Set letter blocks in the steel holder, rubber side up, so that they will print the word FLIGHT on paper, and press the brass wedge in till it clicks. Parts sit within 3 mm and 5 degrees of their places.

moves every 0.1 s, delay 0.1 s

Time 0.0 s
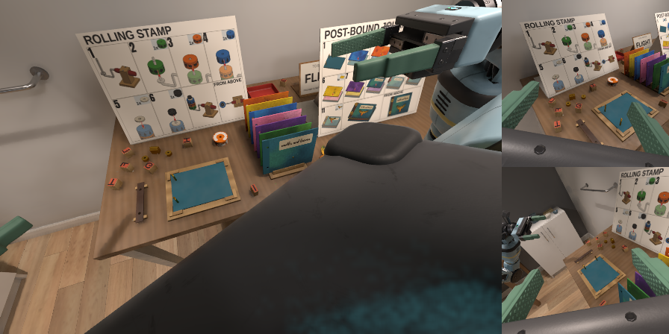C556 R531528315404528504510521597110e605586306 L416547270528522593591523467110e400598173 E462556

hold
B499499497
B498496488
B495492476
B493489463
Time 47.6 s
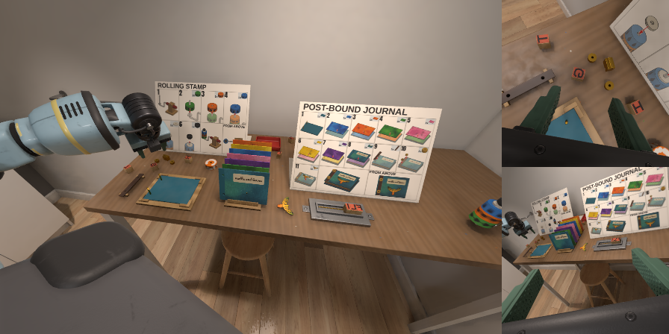C540 R589535228468528590594521527110e609593156 L410591378465583544578500563060e374544300 E530540

L489526506
L495520503
L498510501
hold
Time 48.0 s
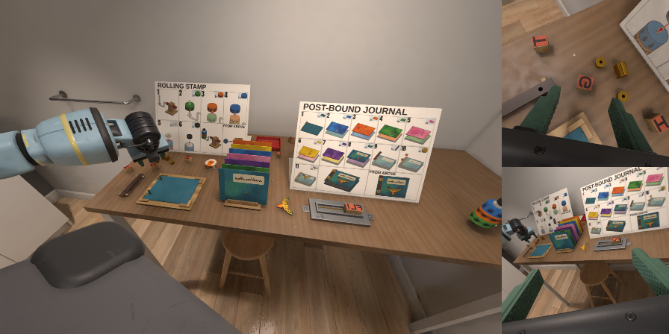C540 R589535228468528590594521527110e609593156 L406600379464582544578500562060e374545300 E530540

hold
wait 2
L496510505500500500482
L492519510500500500480
L490522512
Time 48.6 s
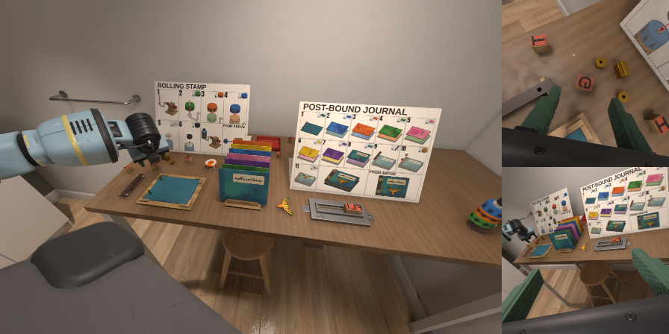C540 R589535228468528590594521527110e609593156 L406601380464582545578500562052e374545300 E530540

L492519510
L494514507
L496508504
L498504502
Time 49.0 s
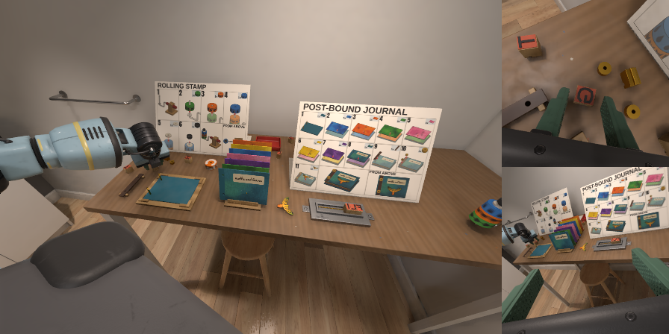C540 R589535228468528590594521527110e609593156 L402610385464582544578500562040e375546302 E530540

L500502501501500500460
hold
hold
hold
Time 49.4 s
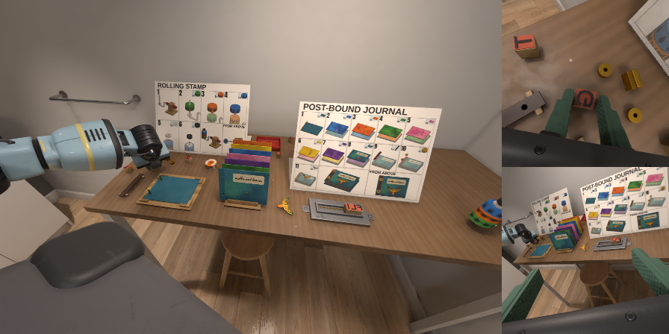C540 R589535228468528590594521527110e609593156 L402611385464582545578500562023e375547302 E530540

hold
hold
L503484499499501500500
L508468496499502500500
L519458492500507500500
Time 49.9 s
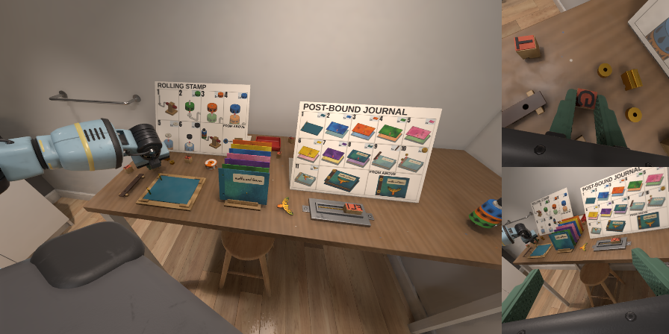C540 R589535228468528590594521527110e609593156 L402608385465582545579500562023e375546301 E530540

L530457489500512500500
L539459487500515500500
L545464485500517500500
L550470485500518500500e506493508
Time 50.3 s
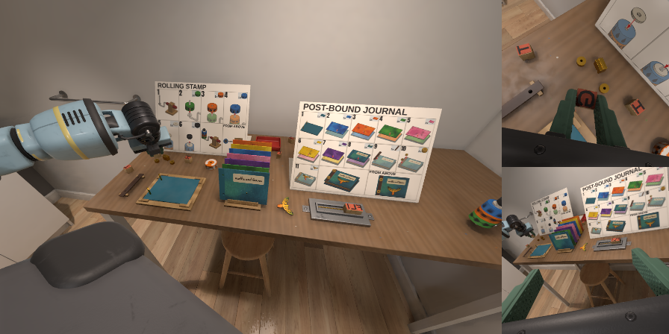C540 R589535228468528590594521527110e609593156 L417588379474582551589500546023e374543300 E530540

L554475485499520500500e509491512
L556480485499521500500e513492515
L557483485500522500500e514493515
L558485485500522499500
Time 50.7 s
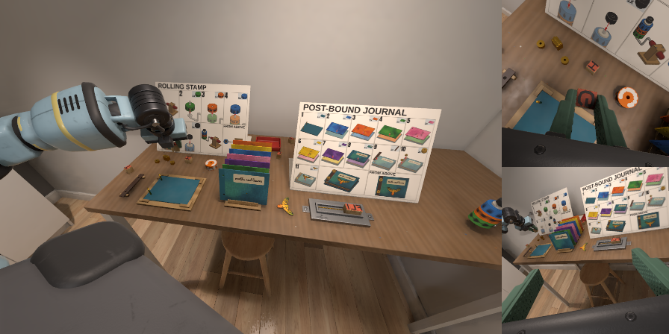C540 R589535228468528590594521527110e609593156 L441577373490582556599501516023e380540306 E530540

L559487484500523499500
L559489484500524500500
L560489484499525500500
L561489483499525499500e525491518
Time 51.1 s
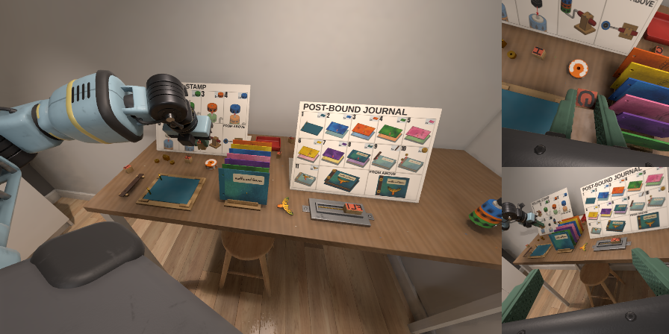C540 R589535228468528590594521527110e609593156 L464572366508582557599501485023e387538312 E530540

L560490483500525499500e527489517
L560490483500526499500
L560491482500526500500
L560491481500525500500
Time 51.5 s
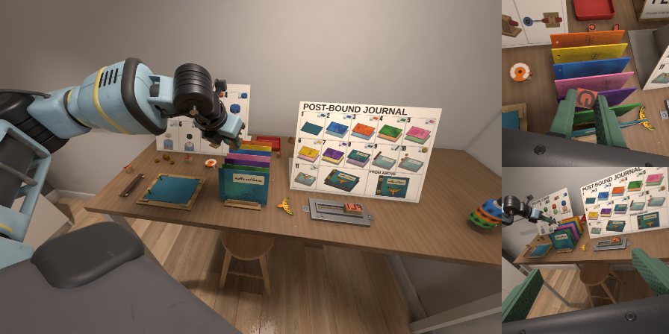C540 R589535228468528590594521527110e609593156 L490568359529582549586500449023e399534320 E530540

L559492481500525499500e536492514
L559494481499525499500
L558496480500524499500
L558501480500524499500
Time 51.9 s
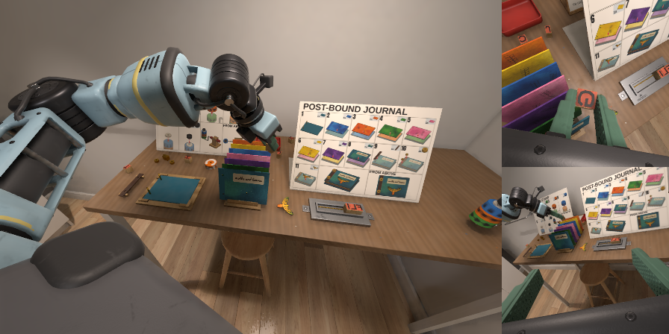C540 R589534228468528590594521527110e609593156 L517564350545582535560500420023e416531326 E530540

L558506480500523499500
L556513481500522499500e546507505
L553521481500521500500e544510502
L547531482500520500500e540518500
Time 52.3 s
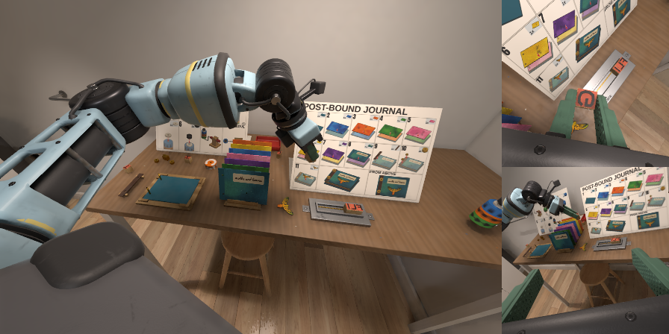C540 R589534228468528590594521527110e609592156 L545567340555582514525500403023e441534329 E530540

L541539484500519499500e535524498
L532548488500518499500e529529497
L526548490500516499500
L518545492500512500500
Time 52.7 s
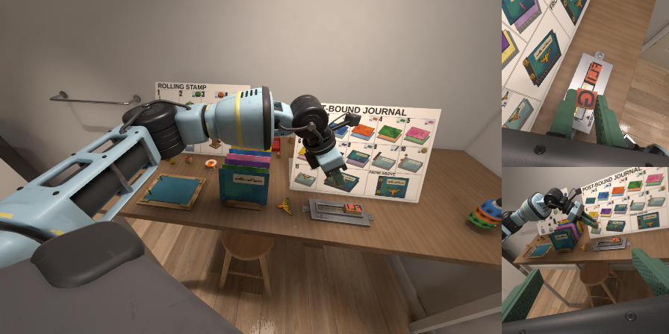C540 R589535228468528590594521527110e608593156 L561583335558582500500500400023e452543329 E530540

L512540494500509500500
L506531497500505500500
L502524499500502500500
L501512500
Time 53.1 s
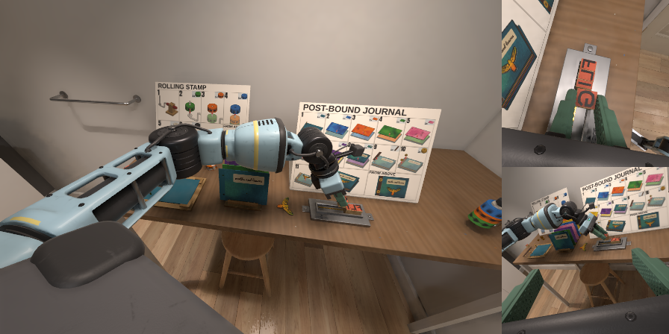C540 R589535228468528590594521527110e608593156 L567601332557582491485500401023e459554327 E530540

L500504500
hold
hold
L500500500
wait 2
L501500500
L503501501
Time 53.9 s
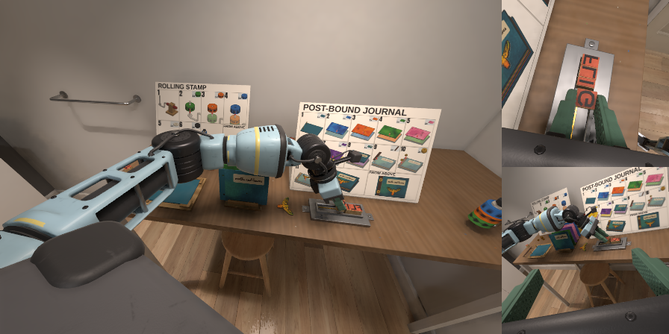C540 R589535228468528590594521527110e608593156 L567604332557582491485500401023e460556327 E530540

L504502501
L503504500
L502504500
L501504500
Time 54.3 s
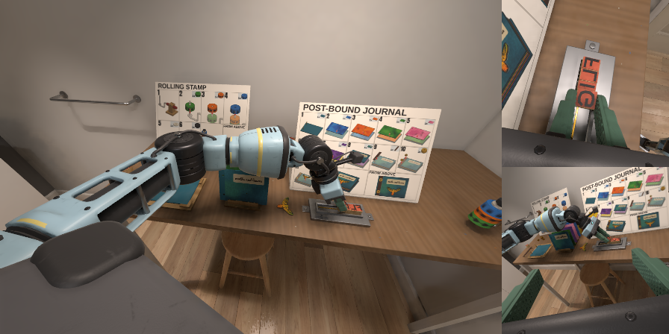C540 R589535228468528590594521527110e608593156 L569605332557582491485500401023e461556326 E530540

L501505500
L500505500
L500505500
L500505500
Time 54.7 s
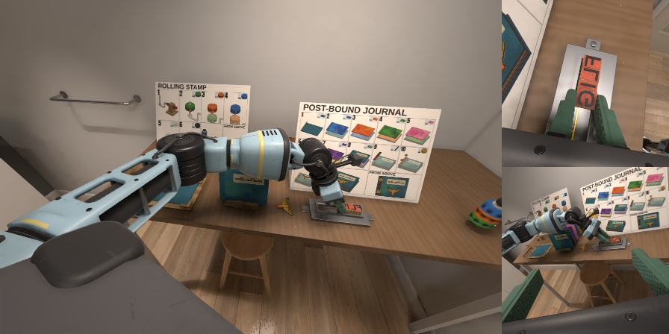C540 R589535228468528590594521527110e608593156 L569607332557582491485500401023e461557326 E530540

L500505500
hold
hold
L500501500500500500514
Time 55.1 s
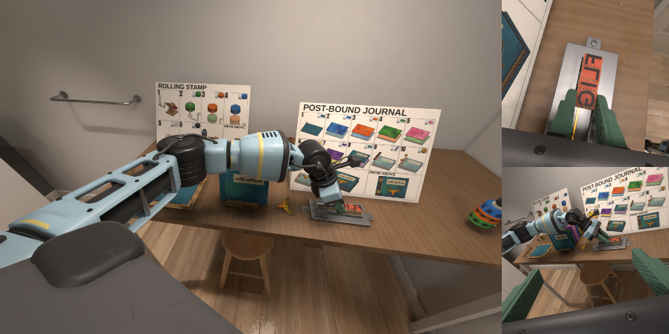C540 R589535228468528590594521527110e609593156 L569608332557581491485500401023e462558326 E530540

L500498500
L498484501
L493468504500499501500
L484458509500495502500
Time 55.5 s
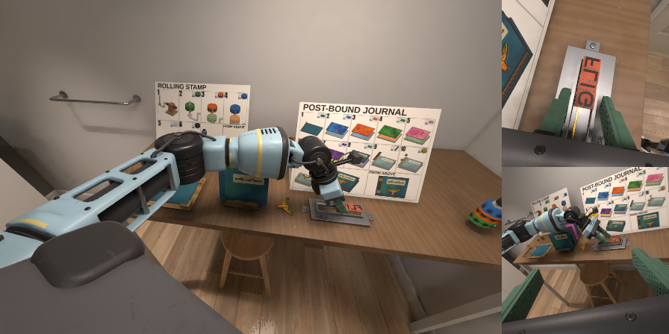C540 R589535228468528590594521527110e608593156 L568603332557581491485500401037e461557326 E530540

L475456513500491504506
L466458518500489505500
L459465521500487506506e470472506
L454473524500486506500e466476504
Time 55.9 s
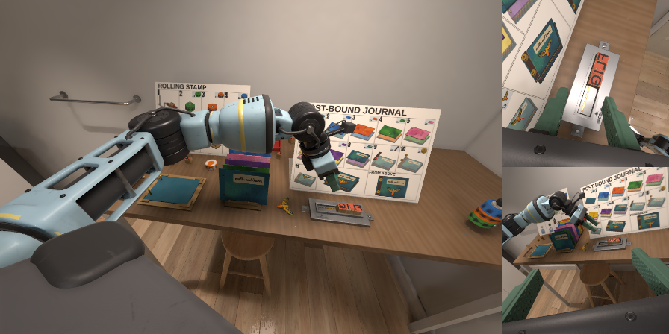C540 R589535228468528590594521527110e608593156 L556585339553585499499500400049e452545329 E530540

L450480525500486506505e465482502
L447485526499485507500e465487500
L446491526498484508506e465490498
L446493527498483507500e465490496
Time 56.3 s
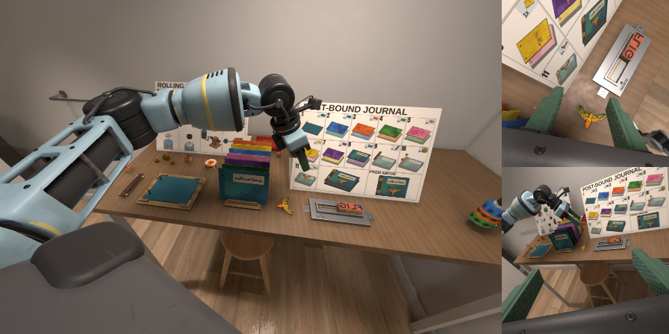C540 R589534228468528590594521527110e609593156 L530576351542590511525500403060e432535330 E530540

L445495526498482507500
L444496527497482508500
L445499526496482508500
L446498526496482507500
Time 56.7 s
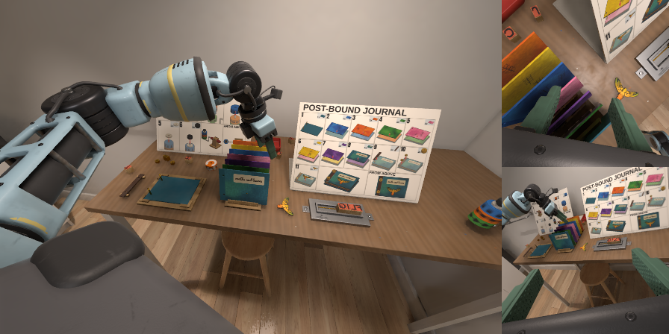C540 R589535228468528590594521527110e608594156 L506575363529594516551500414060e419534327 E530540

L445498525496482507500
L444498525495482506500
L445499525495483506500e481496494
L446500525495483506500
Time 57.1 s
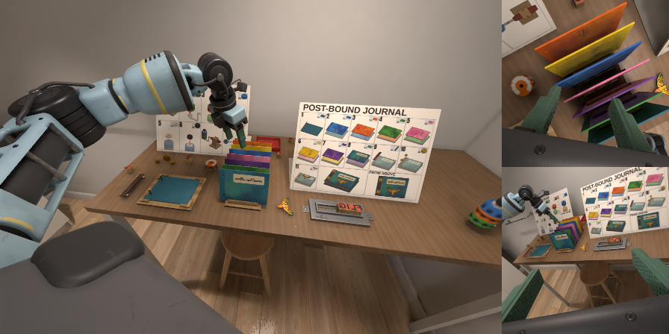C540 R589535228468528590594521527110e608593156 L485574373517597516570499428060e411534325 E530540

L446501524495483505500
L446504524495483504500
L446509524494484504500
L448514523494485504500
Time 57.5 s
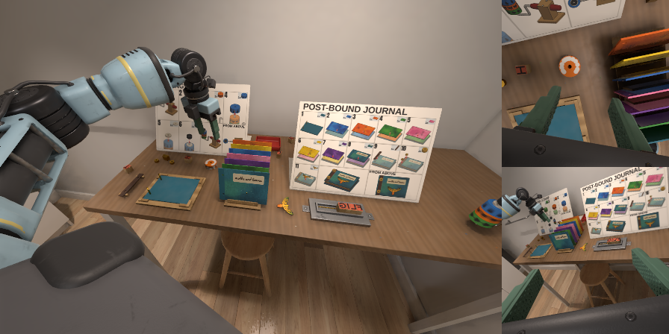C540 R589534228468528590594521527110e609593156 L458575385506599509587499451060e404533322 E530540

L451520522495486503500
L457528519496487503500
L463534516496489503500
L473536512497491502500
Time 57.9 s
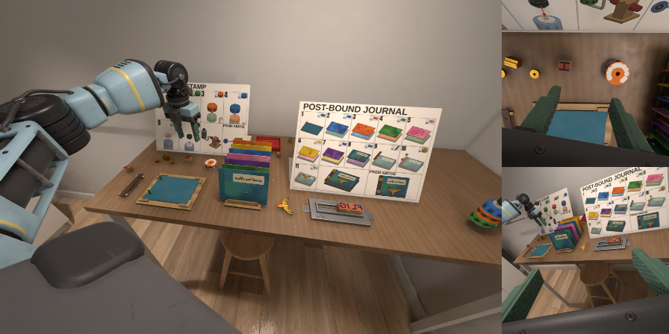C540 R589534228468528590594521527110e609593156 L438587393501600502595500469060e404538323 E530540

L483534508498493501500e504509502
L491528504499496500500
L495522502
L498513500
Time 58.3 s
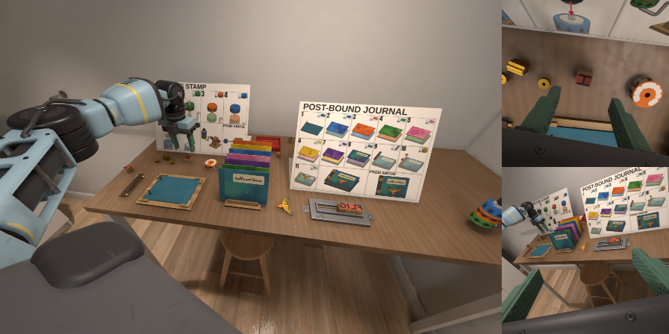C540 R589535228468528590594521527110e609593156 L433600396500600500597500476060e406542324 E530540

hold
hold
hold
hold
L500510503500500501482
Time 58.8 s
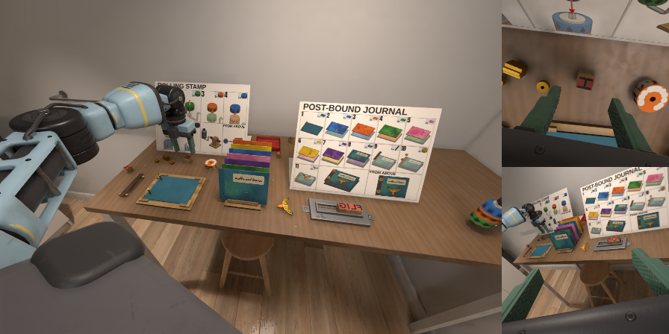C540 R589535228468528590594521527110e609593156 L432601395500600500597500476060e405542323 E530540

L500520505500500501480
L500523505
L500520504
L500515503
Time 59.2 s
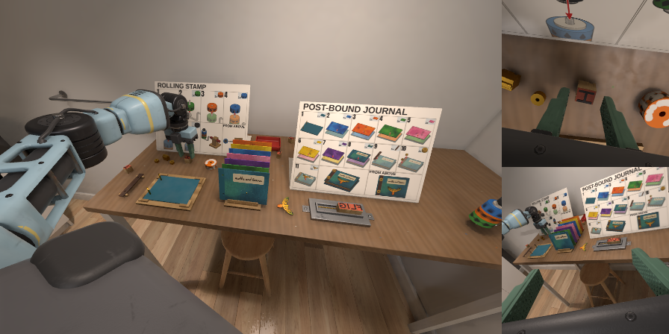C540 R589535228468528590594521527110e609593156 L432610397499600500597500476040e409546325 E530540

L501509502
L501504501
L500502500500500500460
hold
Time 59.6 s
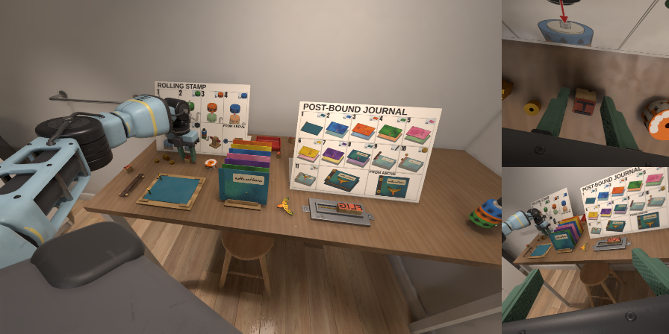C540 R589535228468528590594521527110e609593156 L433612398499600500597501476040e410547325 E530540

hold
hold
hold
hold
L502483499
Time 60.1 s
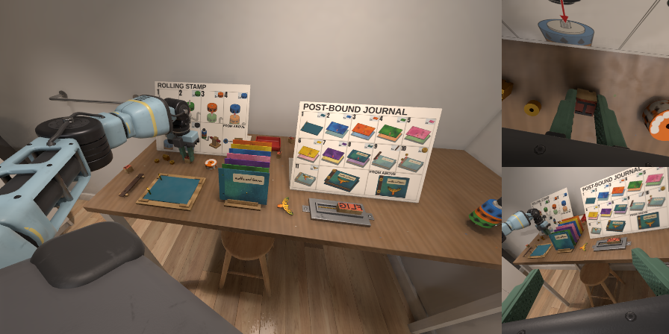C540 R589535228468528590594521527110e609593156 L433612398499600500597500476023e410547325 E530540

L505465497
L511453493500499500500
L517449490500496500500
L524448487500492500500
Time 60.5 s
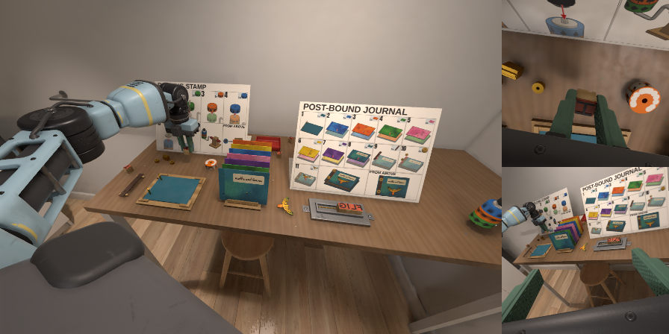C540 R589535228468528590594521527110e609593156 L437594395500600500598500478023e407540324 E530540

L529452485499488500500
L536457483499486500500e509480501
L543463481500484500500e513481503
L549473480500483501500e519487504
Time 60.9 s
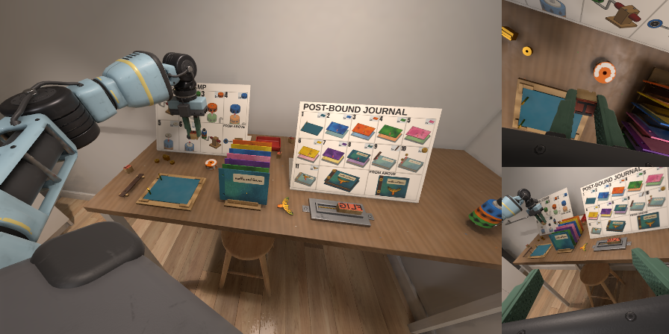C540 R589535228468528590594521527110e609593156 L450576389500600500600500496023e409534324 E530540

L552482479500482500500e522491506
L555489478500480500500e524492505
L556494478500479500500e527494505
L555500477500479500500e529496505
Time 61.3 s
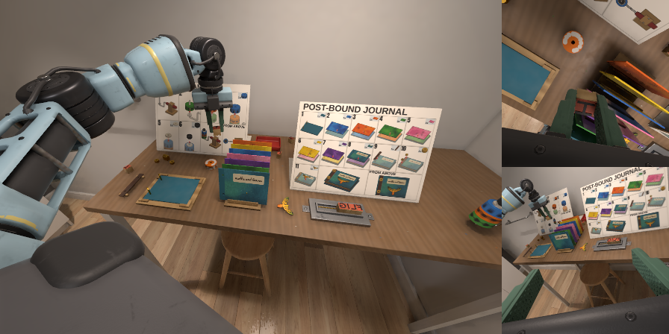C540 R589535228468528590594521527110e609593156 L474569379499600500597500524023e418528326 E530540

L556503476500479500500e531496504
L555504475500478500500
L554505473500478499500
L552507471500478500500
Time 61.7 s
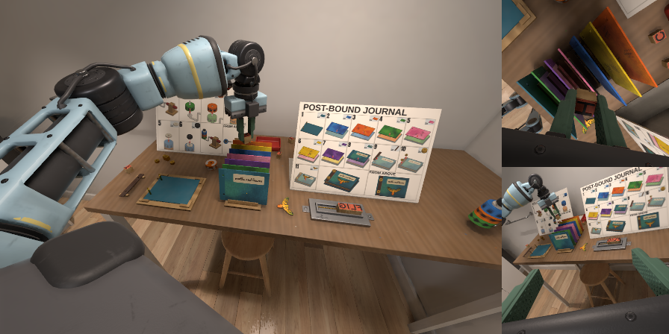C540 R589535228468528590594521527110e609593156 L498570369500600500584500554023e432527328 E530540

L550507468500478500500
L548509465500479500500
L546511464501479500500
L546514465501480499500
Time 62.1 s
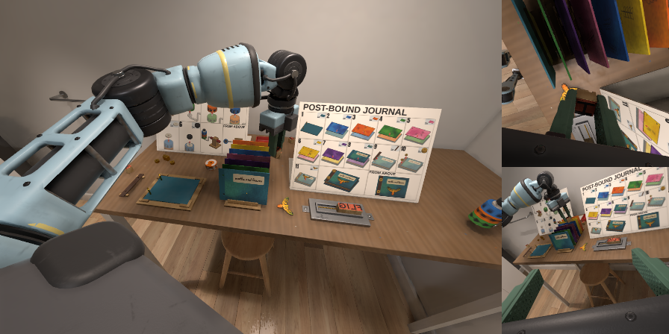C540 R589535228468528590594521527110e609593156 L523575352500600500559500581023e450527328 E530540

L546518467500481499500e535502493
L546524472500481500500
L547528476500482500500
L545532480500484499500
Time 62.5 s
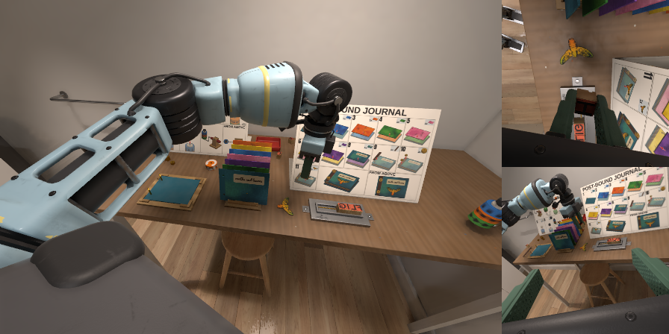C540 R589535228468528590594521527110e608593156 L543585339500600500533501594023e468531324 E530540

L542533485500486499500
L535533490500489500500
L526530493501492500500
L517526496501495499500
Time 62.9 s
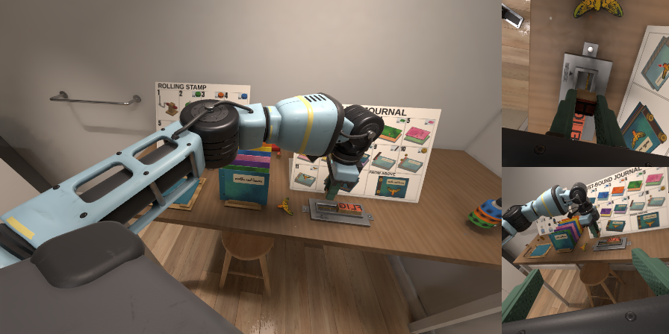C540 R589535228468528590594521527110e608593156 L559599334500600499516501599023e484539316 E530540

L509521498
L504512500
L501504500
hold
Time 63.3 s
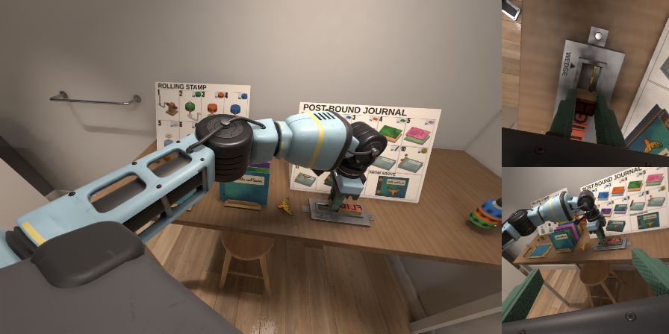C540 R589535228468528590594521527110e608593156 L561605333501600500515500599023e487543315 E530540

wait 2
L501501500
L502503500500499500500
L503504500
L503505500501499500500
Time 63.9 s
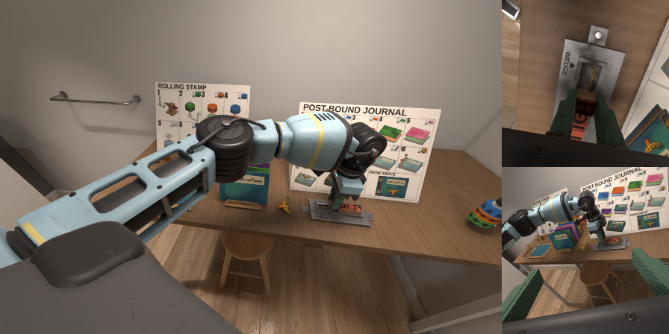C540 R589535228468528590594521527110e608593156 L562606333501600500514500599023e487543314 E530540

L502505499
L501504499
L501504500
L501505500
